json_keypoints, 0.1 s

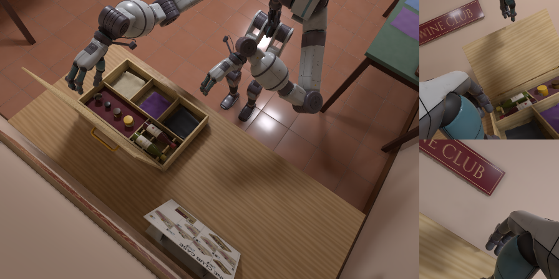R 1072 -258 1312, 47 0 -88, 88 -2 47, 55, tips 21 20 153, 30 96 155, 6 96 154. L 671 28 1107, 31 -18 -93, -95 1 -31, 45, tips 22 -25 153, 30 -91 155, 6 -91 154. Base. Camera 1327 399 2197, -37 -17 -91, -58 81 8
{"right": {"points": [1015.2, -257.2, 1418.2, 1038.7, -256.8, 1294.8, 1104.6, -258.2, 1330.0], "thumb": [21.3, 20.4, 153.1], "index": [29.7, 95.5, 154.8], "middle": [5.7, 95.6, 154.5]}, "left": {"points": [634.4, 50.3, 1219.3, 640.4, 28.7, 1097.0, 701.9, 27.8, 1117.4], "thumb": [21.7, -25.4, 153.1], "index": [29.7, -90.6, 154.5], "middle": [5.8, -90.7, 154.4]}, "base": [0.0, 0.0, 0.000]}

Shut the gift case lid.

{"right": {"points": [1036.5, -257.9, 1427.8, 1060.9, -257.8, 1304.5, 1126.7, -259.3, 1340.4], "thumb": [21.5, 19.7, 153.2], "index": [29.6, 96.0, 155.0], "middle": [5.7, 95.4, 154.6]}, "left": {"points": [630.6, 46.3, 1225.4, 636.2, 24.7, 1103.0, 698.0, 23.8, 1123.3], "thumb": [21.8, -25.2, 153.1], "middle": [5.8, -90.8, 154.4]}}
